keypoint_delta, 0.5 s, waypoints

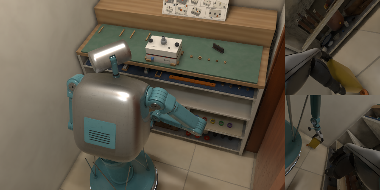R -148 1570 1121, -7 100 5, -78 -9 62, 26, tips 15 26 125, 21 67 125, 4 67 125. L -524 1823 1213, -8 99 8, -35 5 -94, 96, tips 12 7 124, 21 -103 124, 4 -104 126. Base. Camera 1984, -8 74 66, 99 10 0

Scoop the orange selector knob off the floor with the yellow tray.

R500500500497500503504500497t500500500i500500500m500500500 L500502500506500515495501487t500478503i499511502m500514500 B500500500
